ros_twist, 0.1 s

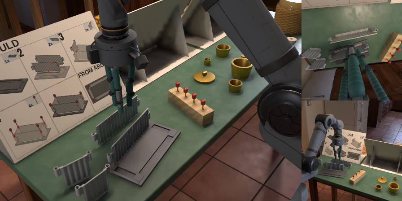R 630 -33 114, 0 1 -100, 61 -79 -1, 29. Base. Camera 106 425 614, 55 -60 -58, -75 -66 -2

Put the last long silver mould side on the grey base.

twist: {linear: {x: 0.060, y: -0.015, z: -0.045}, angular: {x: -0.02, y: 0.00, z: -0.04}}
gripper: {position: 0.029}
cmd_vel: {linear: {x: 0.000, y: 0.000}, angular: {z: 0.00}}
